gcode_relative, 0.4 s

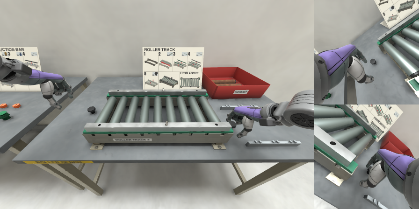R 480 -320 858, 0 0 -100, 99 11 0, 33, tips 15 13 124, 15 80 126, 6 43 74, -10 40 66. L 527 358 967, 0 0 -100, -100 -1 0, 33, tips 15 -13 124, 15 -80 126, 6 -43 74, -10 -40 66. Base. Head 0 39. Camera 201 0 1208, 78 0 -63, 0 -100 0

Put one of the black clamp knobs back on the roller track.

T1 G91 G1 X7.0 Y-3.8 Z-0.1 A0.0 B0.0 C1.2 S32.9
T2 G91 G1 X0.0 Y0.0 Z0.0 A0.0 B0.0 C0.0 S33.7
